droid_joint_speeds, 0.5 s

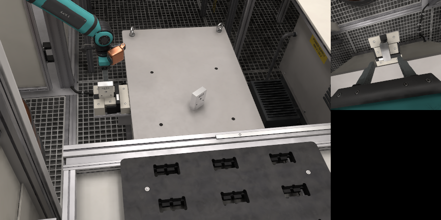R joints -11 15 122 0 44 11, 658 115 612, 0 0 -100, 0 100 0, 64. Camera 684 -1109 1795, 14 63 -76, 99 -15 6

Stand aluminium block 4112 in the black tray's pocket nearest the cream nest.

[0.00, 0.10, 0.05, 0.00, -0.16, 0.00, 0.42]
